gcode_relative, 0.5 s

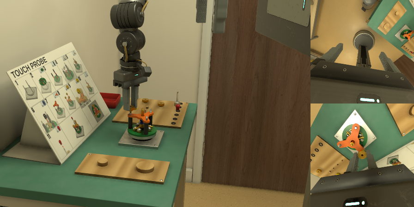R 465 -326 108, 0 0 -100, 77 64 0, 25. L 366 128 452, 0 0 -100, 0 -100 0, 110. Camera 638 967 592, -18 -92 -34, -98 18 3

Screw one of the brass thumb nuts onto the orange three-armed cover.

T1 G91 G1 X-0.1 Y0.1 Z-9.6 A-0.1 B0.1 C-0.1 S15.0
T2 G91 G1 X0.0 Y0.0 Z0.0 A0.0 B0.0 C-0.1 S110.0
